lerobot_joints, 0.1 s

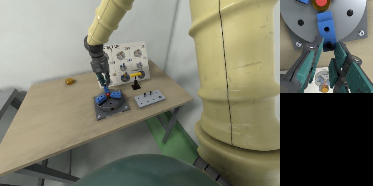R joints 148 2 27 104 -21 -49 61, 690 -7 123, 0 0 -100, 41 91 0, 21. Torso joints 530. Base. Head -21 44. Camera 127 -29 523, 67 -26 -69, -36 -93 0
{"j1.pos": 148.1, "j2.pos": 2.2, "j3.pos": 27.1, "j4.pos": 104.5, "j5.pos": -21.0, "j6.pos": -49.4, "j7.pos": 61.0, "grip.pos": 19, "t1.pos": 530.2, "forward.pos": 0.0, "left.pos": 0.0, "turn_left.pos": 0.0, "pan.pos": -20.8, "tilt.pos": 43.8}

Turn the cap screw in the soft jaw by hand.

{"j1.pos": 144.7, "j2.pos": 7.1, "j3.pos": 33.3, "j4.pos": 104.0, "j5.pos": -30.8, "j6.pos": -52.5, "j7.pos": 40.0, "grip.pos": 19, "t1.pos": 530.2, "forward.pos": 0.0, "left.pos": 0.0, "turn_left.pos": 0.0, "pan.pos": -20.7, "tilt.pos": 43.8}
